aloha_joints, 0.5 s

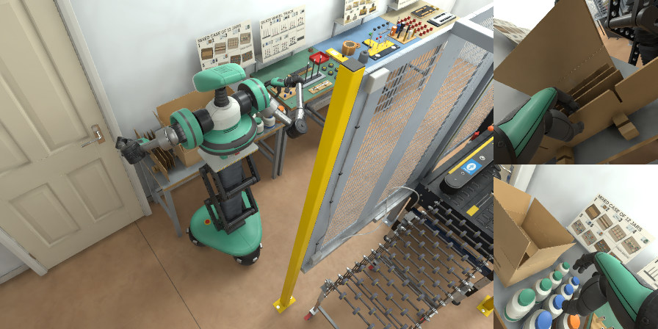R joints -48 24 73 119 107 -78 -59, 209 -490 343, 31 15 -94, 85 39 35, 65, tips 15 7 124, 24 87 125, 6 87 125, -10 40 66, -21 39 60. L joints 45 57 -74 63 135 -66 -111, 411 301 105, 0 -23 -97, -1 97 -23, 12, tips 15 -34 124, 23 -60 126, 7 -60 125, -10 -40 66, -21 -39 59. Torso joints 381. Base. Camera -1105 673 1765, 51 -38 -78, -59 -81 1
[0.782, 0.988, -1.289, 1.105, 2.348, -1.146, -1.944, 0.12, 0.015, -0.034, 0.124, 0.023, -0.060, 0.126, 0.007, -0.060, 0.125, -0.010, -0.040, 0.066, -0.021, -0.039, 0.059, -0.840, 0.412, 1.270, 2.077, 1.865, -1.363, -1.023, 0.68, 0.015, 0.007, 0.124, 0.024, 0.087, 0.125, 0.006, 0.087, 0.125, -0.010, 0.040, 0.066, -0.021, 0.039, 0.060, 0.381, 0.000, 0.000, 0.000]

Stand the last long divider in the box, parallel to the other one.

[0.782, 0.988, -1.289, 1.104, 2.348, -1.147, -1.944, 0.00, 0.015, -0.041, 0.124, 0.024, -0.052, 0.126, 0.007, -0.051, 0.125, -0.010, -0.040, 0.067, -0.021, -0.039, 0.060, -0.840, 0.412, 1.270, 2.078, 1.864, -1.363, -1.022, 0.68, 0.015, 0.007, 0.124, 0.024, 0.086, 0.125, 0.006, 0.088, 0.125, -0.010, 0.040, 0.066, -0.021, 0.039, 0.060, 0.381, 0.000, 0.000, 0.000]
